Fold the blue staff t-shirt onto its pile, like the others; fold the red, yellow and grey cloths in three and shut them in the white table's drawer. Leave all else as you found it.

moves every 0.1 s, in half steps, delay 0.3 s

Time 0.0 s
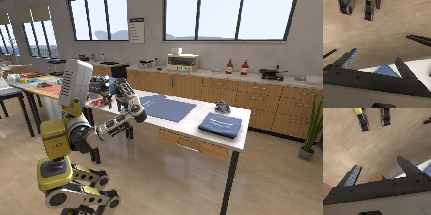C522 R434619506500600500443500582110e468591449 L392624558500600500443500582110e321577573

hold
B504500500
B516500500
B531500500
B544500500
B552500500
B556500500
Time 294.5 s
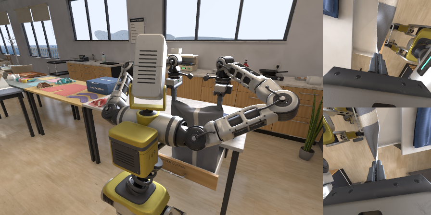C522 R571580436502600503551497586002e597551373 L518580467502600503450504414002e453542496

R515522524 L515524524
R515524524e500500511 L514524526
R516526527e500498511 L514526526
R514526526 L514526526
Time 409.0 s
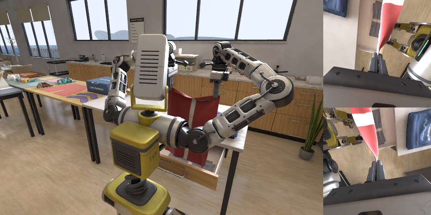C522 R565565437503600508551492586002e590539372 L511565469506600506450508414002e443532487

R499514497 L499512497
Re507508505 L499506497
L500502500
hold
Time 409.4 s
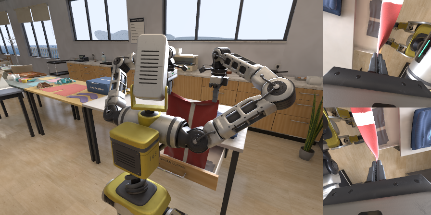C522 R564571436501600504551496586002e591541372 L511571468504600503450504414002e443534489

hold
R500500500
hold
hold
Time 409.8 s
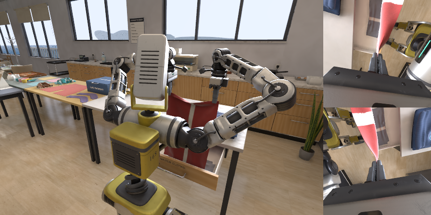C522 R564571436500600505551496586002e592542372 L511571467503600503450504414002e443534489

hold
hold
hold
hold
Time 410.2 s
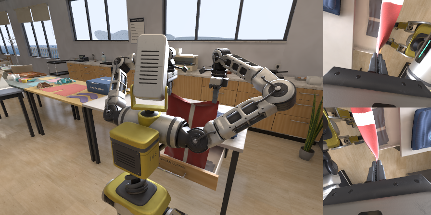C522 R564571436500600505551496586002e592542372 L511571467503600503450504414002e443534489

R499502496 L497502497
R499506491 L494506494
R497508490 L492508493
R497512490 L492512493
R499516496 L495514496
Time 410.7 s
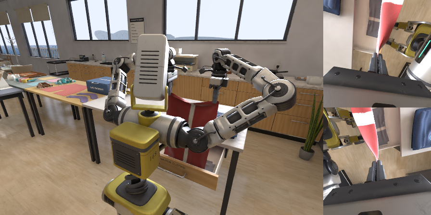C522 R564572436500600504551496586002e593542372 L510572467503600503450504414002e442534489

R502518501 L500518500
R502520505 L504520506
R504520508498500499500 L505520510
R508520513 L508520513
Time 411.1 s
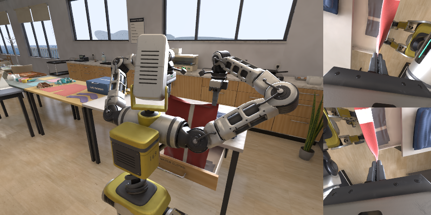C522 R564574434500600505551496586002e594544370 L509574466504600503450504414002e441535490

R510520519 L510520519
R514520522 L514522522
R515520524 L513522524e504508508
R513522524 L513522524e504508508
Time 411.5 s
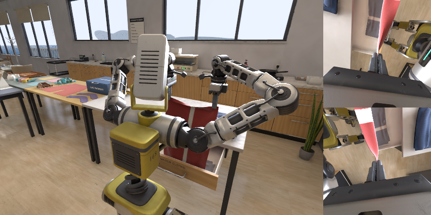C522 R565579436501600504551496586002e595545372 L510579468503600503450504414002e442536492

R513524524 L513522524e507510509
R513526524 L513524524
R515526524e502502511 L513526524
R515524524e502500511 L515526524
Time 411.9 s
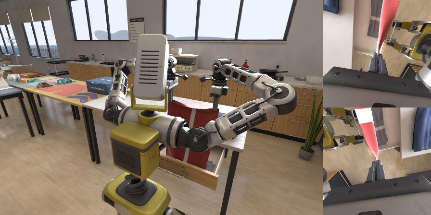C522 R568584441501600504551497586002e596546375 L513584473503600502449504414002e443539494

R515526524e504504514 L515526524
R514528526e505506517 L515528524
R514528526e504506518 L515528524
R514528526e504506518 L514528526
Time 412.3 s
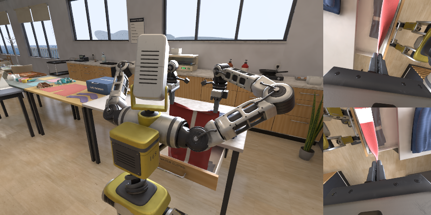C522 R571589446501600504551496586002e597547378 L516589478503600502450504414002e445541496

R514528526e504506518 L514528526
R516530527e504506518 L515530529
R516532527 L517530529
R518530527 L516532527
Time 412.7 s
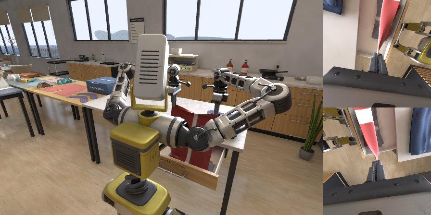C522 R574596452501600504551497586002e598548382 L519596484503600502449504414002e447545499

R517530529 L516532527
R514530526 L516530527
R513528524 L515526524
R510522519 L510520519
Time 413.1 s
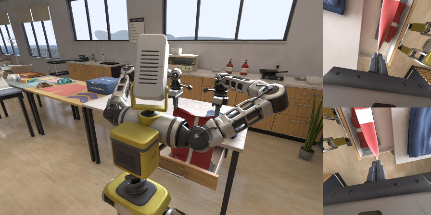C522 R578602458501600504551497586002e599549387 L523602490503600502450504414002e450549501

R508514513 L506516513
R504508506 L504508508
hold
hold
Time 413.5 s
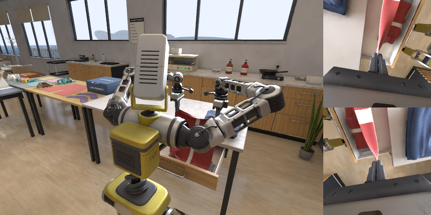C522 R581609463501600504551497586002e599551392 L526608495503600502449504414002e453552503

R500498500
hold
hold
hold
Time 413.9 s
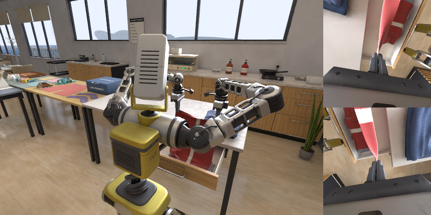C522 R581610464501600504551496586002e599552392 L527609496503600503450504414002e453553503

hold
hold
hold
hold
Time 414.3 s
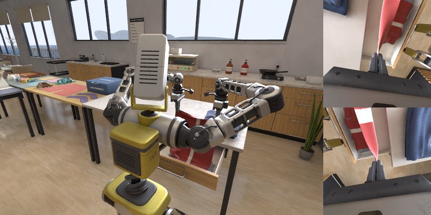C522 R581609464501600504551496586002e599552392 L527609496503600503449504414002e453553503

hold
hold
R498492495 L498490495
R493482489 L493480489
R491474484 L491470484
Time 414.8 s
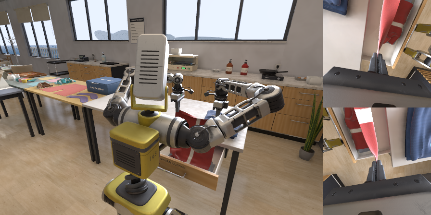C522 R581609464501600504551496586002e599552392 L527609496503600503450504414002e453553503

R489470483 L489464483
R490466481e493486483 L490464481
R490466481e493486483 L490464481
R491468482e495488485 L490466481
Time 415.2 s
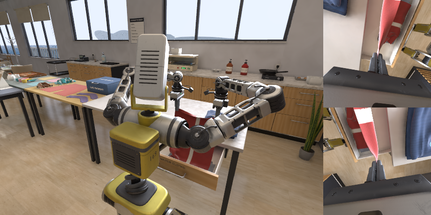C522 R580606462501600504551496586002e599551390 L525605494504600503450504414002e452551502

R491470484 L491466484
R490470486 L491468484
R490470486 L493468485497500501500
R493472485 L492470487e494482487
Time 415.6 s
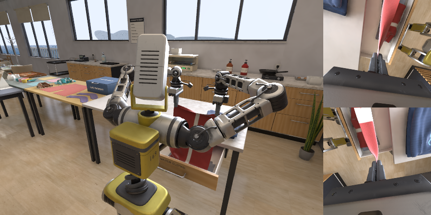C522 R578598458501600504551496586002e598548387 L523597490504600503450504414002e450547500

R492472487 L492472487
R492472487 L492472487
R493472489 L494472487
R495474490 L495476490
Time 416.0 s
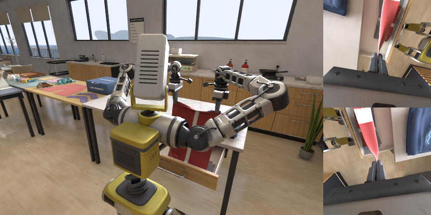C522 R576592455501600504551496586002e597546384 L521590487503600502450503414002e449544498

R495478490 L494480492
R496484492 L496484494
R497490497 L498488495
R498496499
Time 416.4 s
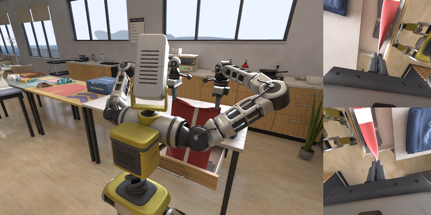C522 R574586452501600504551496586002e596545383 L520584484503600502450503414002e448541496

hold
L500500500500500500500
hold
hold
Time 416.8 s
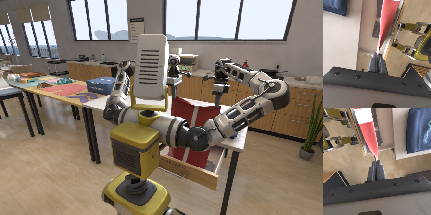C522 R574583451501600504551496586002e595544382 L519582483503600502449503414002e447540495

hold
hold
hold
hold
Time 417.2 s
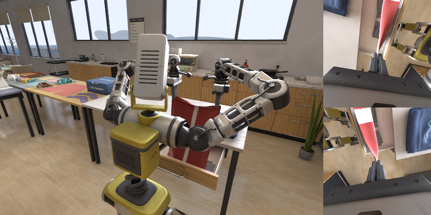C522 R574583451501600504551496586002e595544382 L519582483503600502449503414002e447540495

hold
hold
hold
R501504503 L501506503
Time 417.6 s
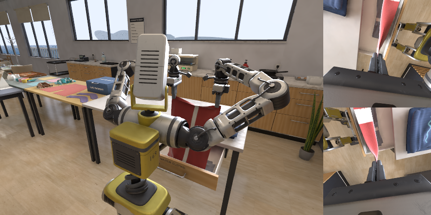C522 R574583451501600504551496586002e595544382 L519582483503600502449503414002e447540495

R504510506 L504512508
R507516511 L506516513
R508522513e500502506 L508520513
R508524513e500502506 L508522513
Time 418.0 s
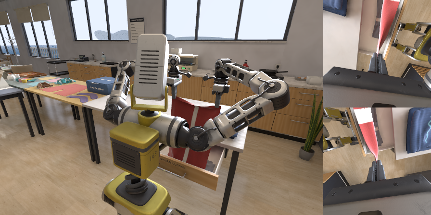C522 R574584451501600504551496586002e595544382 L519582483503600502450503414002e448540495

R507522515 L508524513
R509524516 L509524516
R510524514 L509524516
R510524514 L508526513
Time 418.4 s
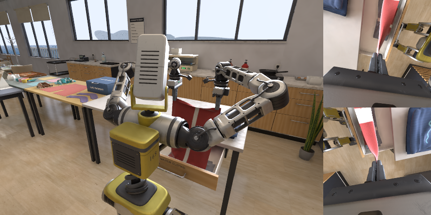C522 R575588454501600504551496586002e596545384 L521586486503600502449503414002e448543497

R509526516 L508526513
R509526516 L509526516
R507528515 L509526516
R509528516 L509528516
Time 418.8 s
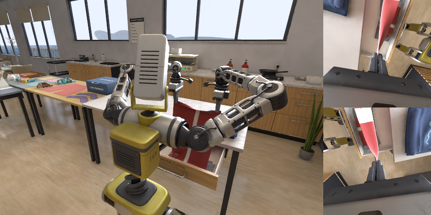C522 R577593457501600504551497586002e597547386 L523592489503600502450503414002e450545499

R509528516 L509530516
R509530516 L509530516
R509530516e502504511 L507528515e505508504
R508528513e500502511 L507528515
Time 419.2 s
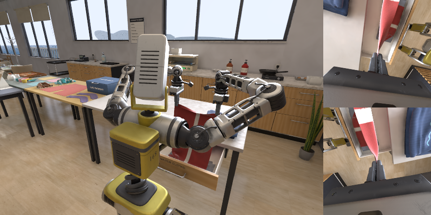C522 R579600461501600504551496586002e598549389 L525598493503600502449503414002e451548500

R506524513 L508524513
R507520511 L507520511
R506514506 L504514506
R501506503 L501506503
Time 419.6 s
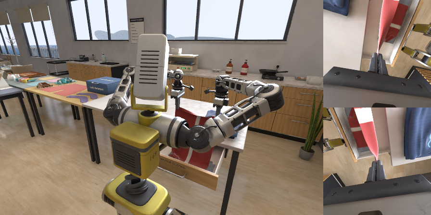C522 R581606464501600504551497586002e599550392 L527605496503600502449503414002e453551502

hold
L500500500
hold
hold
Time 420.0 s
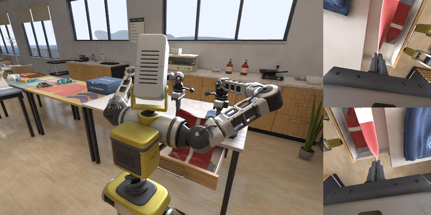C522 R582609466501600504551496586002e599551394 L528608498503600502450503414002e454552503

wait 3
R498492495 L498494495
R493484489 L493486489
R490476481 L490476481
R488470479 L486472478
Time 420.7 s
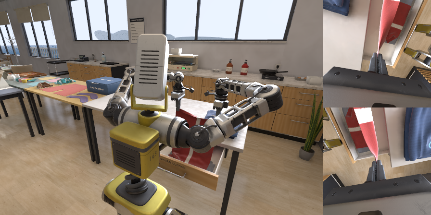C522 R582609466501600504551496586002e599551394 L528608498503600502450503414002e454552503

R486468478 L487474476
R487470476 L487474476
R487470476 L487472476
R486470478 L486472478
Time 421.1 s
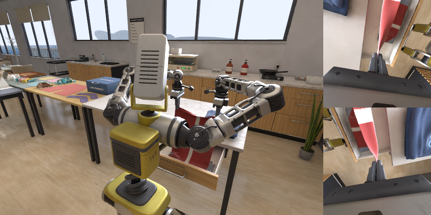C522 R580604462501600504551496586002e599550390 L526603494503600502449504414002e452550502

R486472478 L486474478
R487472476 L487474476
R487472476e492488480 L487474476
R486472478 L487472476
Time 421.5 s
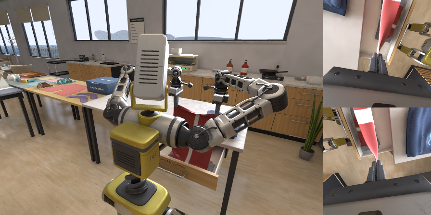C522 R577597457501600504551496586002e598548386 L523597489503600502450504414002e450547500

R486472478 L486472478
R487472476 L486472478e490480486
R487472476 L487472476
R487472476 L487474476
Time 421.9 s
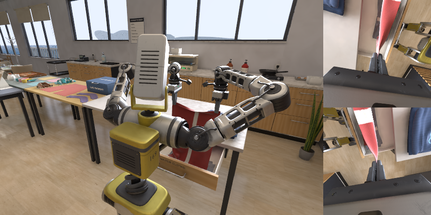C522 R574591452501600504551496586002e597546382 L520591484503600502449504414002e448544498

R486474478 L486476478
R486476478 L486478478
R488478479 L488480479
R488480479 L488484479
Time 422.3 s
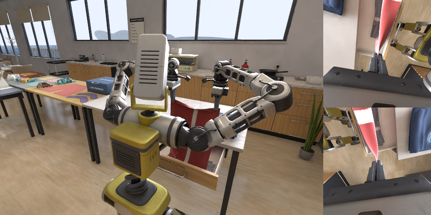C522 R571585447501600504551496586002e596545379 L517585479503600502450504414002e445540495

R490482481 L490488480
R490482481 L490490481
R490484481 L490492481
R490486481e494494487 L490494481
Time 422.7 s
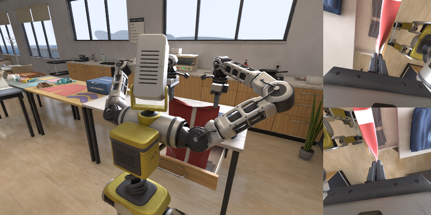C522 R568580442501600504551496586002e595544376 L514581474503600502449503414002e444538494

R491488484e494494487 L491496484
R492490487e496496492 L492496487
R494492492e498498495 L495498490
R496496494 L496500492
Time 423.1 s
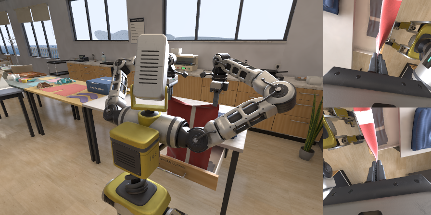C522 R566576438501600504551496586002e594543373 L511579470503600502450503414002e443537492

hold
R501498498
hold
R500500500
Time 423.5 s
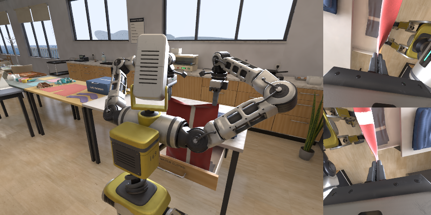C522 R565575436501600504551496586002e593543372 L510578468503600502449503414002e442536492

hold
hold
hold
hold
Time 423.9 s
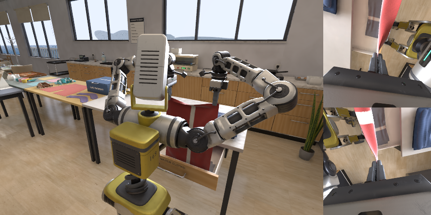C522 R565574436501600504551496586002e593543372 L510578468503600502450503414002e442536492

hold
hold
hold
hold
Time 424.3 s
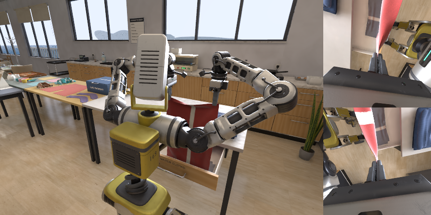C522 R565575436501600504551496586002e593543372 L510578468503600502450503414002e442536492

hold
hold
hold
hold
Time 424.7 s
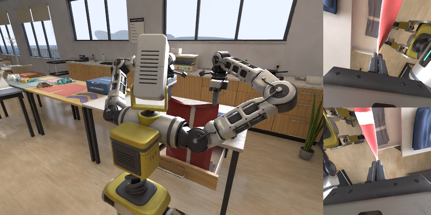C522 R565575436501600504551496586002e593543372 L510578468503600502450503414002e442536492

hold
hold
hold
hold
